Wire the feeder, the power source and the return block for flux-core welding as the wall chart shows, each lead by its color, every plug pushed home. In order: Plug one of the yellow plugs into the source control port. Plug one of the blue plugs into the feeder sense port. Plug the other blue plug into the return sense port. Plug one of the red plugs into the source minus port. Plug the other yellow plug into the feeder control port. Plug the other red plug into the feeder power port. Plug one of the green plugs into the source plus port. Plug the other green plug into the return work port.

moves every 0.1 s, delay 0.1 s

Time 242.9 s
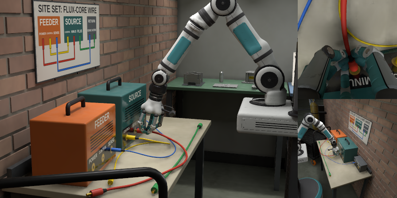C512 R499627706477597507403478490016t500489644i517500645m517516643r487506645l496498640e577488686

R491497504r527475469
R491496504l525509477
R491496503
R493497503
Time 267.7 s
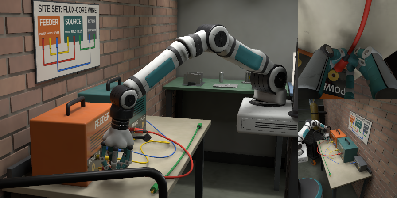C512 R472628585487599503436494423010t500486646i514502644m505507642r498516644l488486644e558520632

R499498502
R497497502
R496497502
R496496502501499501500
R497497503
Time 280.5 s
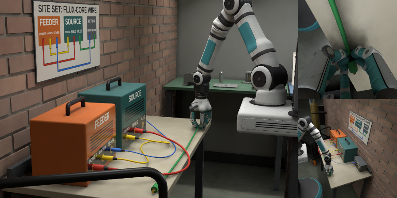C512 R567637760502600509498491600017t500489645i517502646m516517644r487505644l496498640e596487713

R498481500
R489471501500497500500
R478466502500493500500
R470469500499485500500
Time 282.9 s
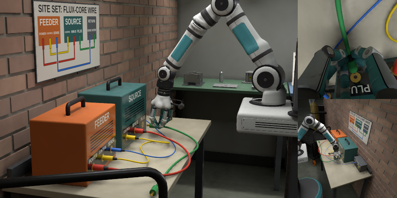C512 R513628729487599504401488490017t500489645i517502646m516517644r486505644l496498640e580488696

hold
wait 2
R501499501
R502499501
hold
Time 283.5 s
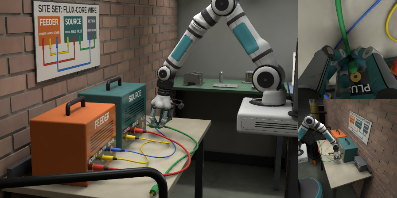C512 R513627730487599504401488490017t500489645i517502646m516517644r486505644l496498640e581488697

hold
hold
R499499500
R497499501500499501500
R496499501501499502500
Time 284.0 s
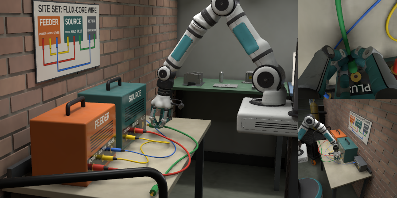C512 R513627730487599504401487490017t500489645i517502646m516517644r486505644l496498640e580488697

R496499501501499503500
R496498501501499503500
R496499502
R496500502
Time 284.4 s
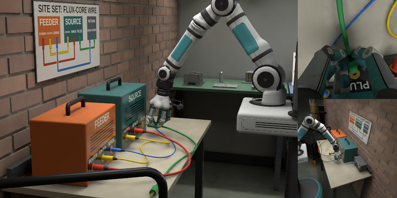C512 R511627730483598506402484488017t500489645i517502646m515517644r486505644l496498640e580488697

R497501501
R498501501
R498501501
R498500501
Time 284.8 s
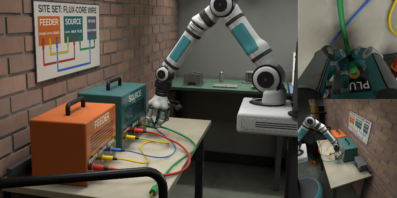C512 R509628731483598506402484488017t500489645i517502646m515517644r486505644l496498640e579489697

R498499501
R498499501
R498499501
hold
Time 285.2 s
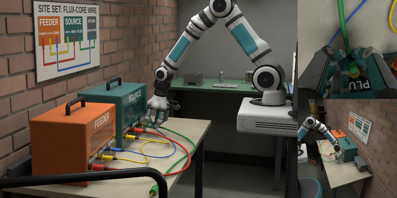C512 R508628731483598506402484488017t500489645i517502646m516517644r486505644l496498640e578490697

hold
R501498501500500502500
R501497501501500504500
R500496500501500504500
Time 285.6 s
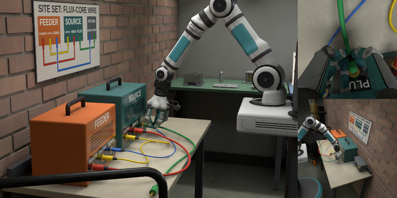C512 R508628731481598506402482488017t500489645i517502646m516517644r487505644l496498640e578490697

R499496500501500504500
R499496501502500505500
R498496502502500505500l525510476
R495496502
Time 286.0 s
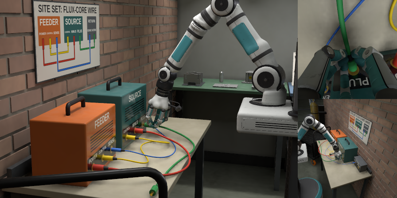C512 R508627731476597508404477487016t500489645i517502646m516516644r487505644l496497641e580488697

R493496502
R492497503
R491497503
R491496504r527476470
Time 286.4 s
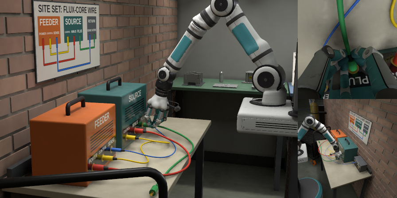C512 R506627732476597508404477487016t500488645i517502646m516515644r487505644l496497641e580489697

R491496504
R493497503
hold
hold
R497497501t500521484i465507472m479477479r522478474l521509481
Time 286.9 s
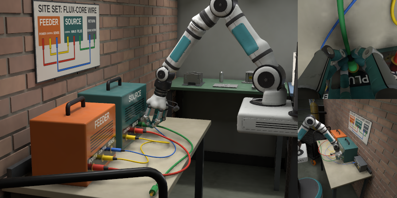C512 R505627732476597508404477487016t500488645i517502646m516515644r487505644l496497641e579489697

R499497500t500504494i485501488m489491491r510493490l502502495
R501497500t500483501i510493499m502508501r494514501l478494505
R503497500t500480501i520490501m507515502r488523502l469492506
R504496500t500474502i522488502m507517503r488526503
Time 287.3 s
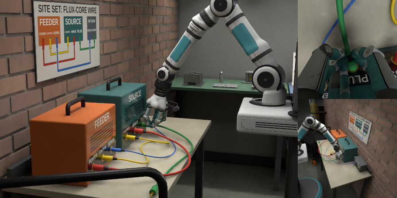C512 R505627732475596508404476487018t500486644i517501645m516515644r486505644l495496640e579489697

R501493500t500486502i514490502r488526503
R502486500t500495501i504495501m502504501r491524502
R505478499m500500501r493522502
R511468493500499499500r496520500
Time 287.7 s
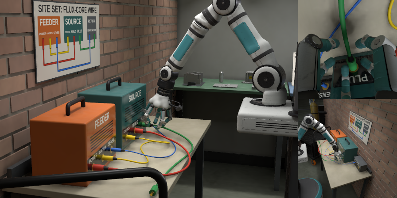C512 R507626731474596508404475487057t500461646i537489646m522532646r478522645l466489646e582487696

R517463483500497498500r498514500
R515471466501491497500r502501500
R507483451502486497500m500499499r504490501
R500492444503483496500r504488500
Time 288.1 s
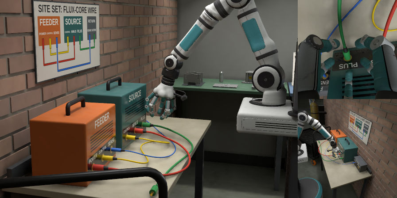C512 R513612723474596508405476481068t500462647i536488647m522531647r474543646l464489646e594480688

R499496444503481496500r503491500
R498497444502478496500
R498498444502476496500
R497498444503475496500
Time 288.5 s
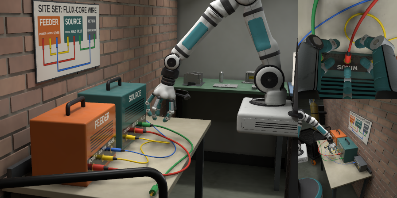C512 R512610699478597506413483454060t500462647i536488647m522530646r478531646l464489646e598478680

R497498444503474496500
R497499444502473496500
R497500446501473496500
R497500447501472496500
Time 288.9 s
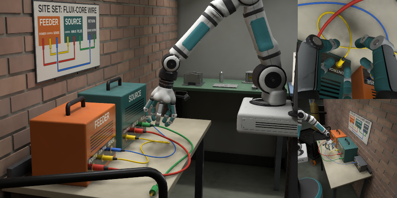C512 R511609677481598504432490427059t500462647i536488647m522530646r478531646l464489646e597478674

R497500448501472496500
R497499448501473497500
R497500448500473497500
R497500447500472497500
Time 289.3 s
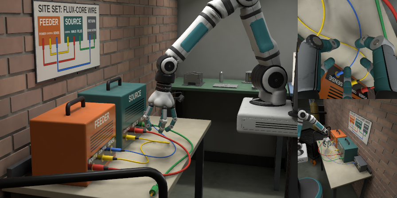C512 R510609651487599500472497404059t500462647i536488647m522530646r478531646l464489646e592480667

R497500446499472498500
R498500445499473498500
R498500445499474498500
R497501444499475499500
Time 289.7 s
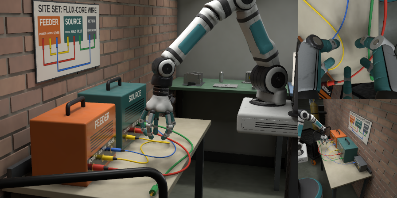C512 R508610627492600496513497401059t500462647i536488647m522530646r478531646l464489646e587483659

R497501445499476499500
R497501445498478499500
R497502444498480499500
R497503444499483500500
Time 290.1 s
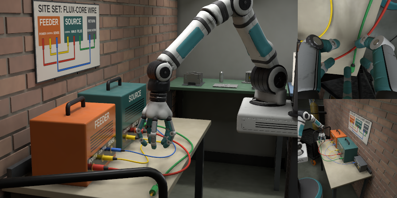C512 R507611602496600493547496412059t500462647i536488647m522530646r478531646l464489646e581489649

R497503445499487500500
R498504449498492500500
R499505456
R500507471
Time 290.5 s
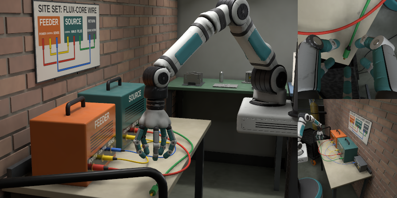C512 R505613578498600492564495423059t500462647i536488647m522530646r478531646l464489646e576498637

R500508486
R500505496
hold
hold
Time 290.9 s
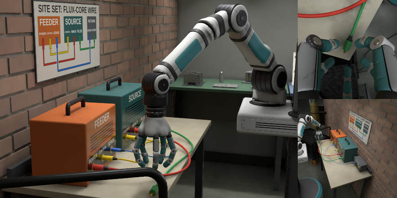C512 R505616570498600491564495424059t500462647i536488647m522530646r478531646l464489646e574502632

hold
hold
R504507501
R508517500500501500500
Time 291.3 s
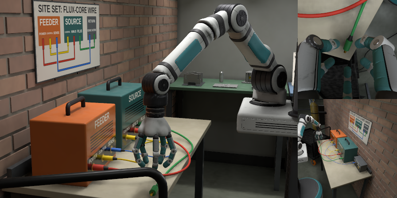C512 R505616570498600491564494424059t500462647i536488647m522530646r478531646l464489646e574502632

R510528500
R510532499501501500500
R507530500
R504523500
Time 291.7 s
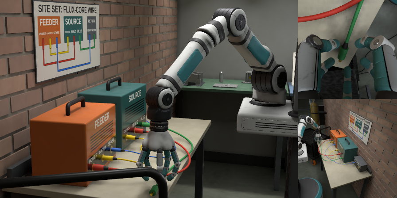C512 R509629569498600492563495423059t500462647i536488647m522530646r478531646l464489646e572506629

R502517501
R501512501
R501506501
hold
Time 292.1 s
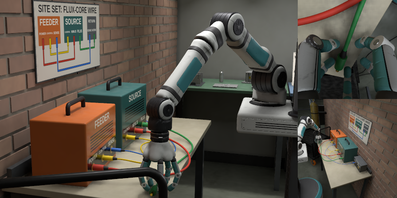C512 R509636569498600492563495423059t500462647i536488647m522530646r478531646l464489646e570510627

hold
Rt500502500i498501500m499499500r501499500l501500500
Rt500505500i495502500m497497500r503496500l504501500
Rt500508500i492503500m495494500r505493500l508502500
Rt500510500i490503500m494492500r506491500l510503500
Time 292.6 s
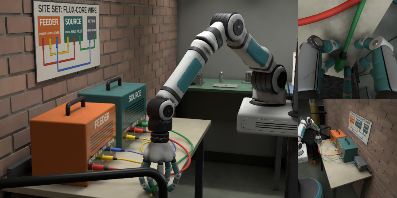C512 R509636569498600492563495423054t500466647i533489647m520529646r479529647l466489646e570510627

Rt500511500i489503500m494491500r507491500l511504500
Rt500511500i489504500m494491500r507490500l499500500
Rt500511500i489504499m493490500r507489499
Rt500506500i492503500m493490500r506487499
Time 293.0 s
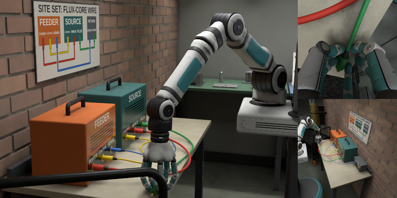C512 R509636569498600492563495423031t500479647i521493647m514519647r487522648l472490647e570510627

Rt500498499i493501499m497496500r503492499
Ri497499499m497496500r503492499
Rt500515493i482504490m491488491r509483489l516506493
Rt500527486i470509478m483477479r517472476l531511483
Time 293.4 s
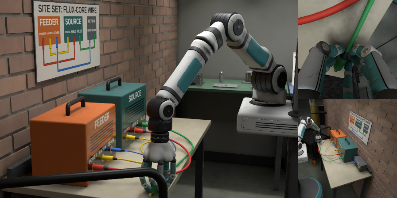C512 R509636569498600492563495423020t500477647i517495647m508512647r492516649l469489647e570510627

Rt500534478i463511466m480472468r521466464l540515472
Rt500530479i464508468m483477474r517467467l533515476
R501499500i465507470m484478477r516467469l527517479
hold
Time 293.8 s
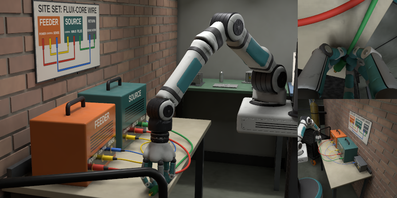C512 R509636569498600492563495423008t500484646i513500644m503504640r497514645l484486642e570510627

R501500501l524519480
hold
hold
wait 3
R501500500
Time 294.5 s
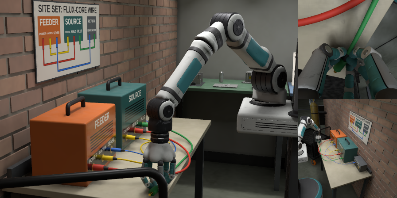C512 R509637569498600492563495423008t500484646i513500645m503504640r497514645l484486642e570510627

hold
R501500501
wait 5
R501492501
R502482502
R504467507
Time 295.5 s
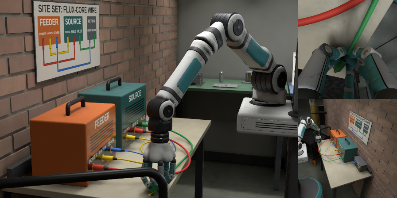C512 R509636569498600492563495423008t500484646i513500644m503504640r497514645l484486642e570509627

R506456514
R508451522
R510452529500500500500
R510458537
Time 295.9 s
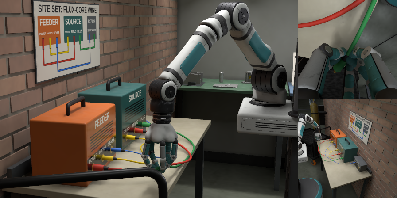C512 R511619575498600492563495423008t500484646i513500644m503504640r497514645l484486642e577499634

R510465543
R509471548
R509475550
R509478552501502500500
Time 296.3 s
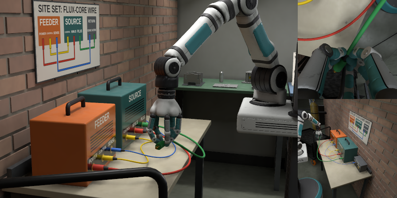C512 R515604593498600491563495423008t500484646i513500644m503504640r497514645l484486642e586486648

R509480553501505500500
R508482553501509499500
R508483553501511499500
R508484554502513500500
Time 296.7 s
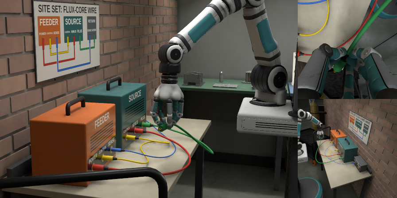C512 R518595615497600492557495418008t500484646i513500644m503504640r497514645l484486642e597479660

R508485555502515500500
R509487555502517500500
R509489555502518500500
R509490555501518500500
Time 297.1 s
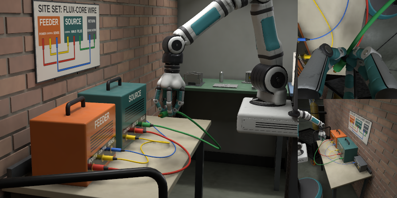C512 R521589639496600494538496407008t500484646i513500644m503504640r497514645l484486642e608475669

R509491555501519500500
R509493556502520500500
R510494556502520500500
R510496556501520501500
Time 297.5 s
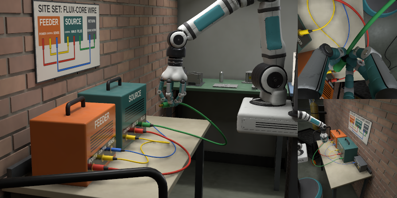C512 R525586663494600496510497401008t500484646i513500644m503504640r497514645l484486642e617474674

R510497556501520501500
R511499556501520501500
R511500556501520501500
R511501556501520501500
